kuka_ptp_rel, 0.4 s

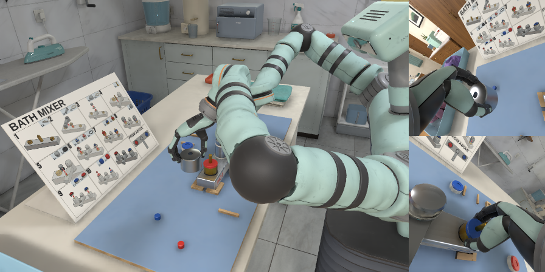R joints 129 50 -105 113 -135 93 -91, 548 -90 72, 0 1 -100, 91 -40 0, 34, tips 11 17 104, 20 63 105, 5 63 105. L joints 119 72 -78 114 121 -126 146, 547 216 185, 0 0 -100, -79 -61 0, 43, tips 13 -12 104, 19 -66 105, 6 -69 105. Torso joints 130. Base. Camera 264 759 587, 36 -79 -50, -92 -40 -3

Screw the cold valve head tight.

R: PTP_REL {A1 1.13, A2 -8.47, A3 -1.19, A4 -11.04, A5 6.43, A6 15.21, A7 11.10}
R: GRIP(18.8)
R: SET_thumb({thumb_x 1.1, thumb_y -0.1, thumb_z -0.8})
L: PTP_REL {A1 0.00, A2 -0.05, A3 -0.01, A4 -0.05, A5 -0.01, A6 -0.01, A7 0.00}
L: GRIP(28.4)
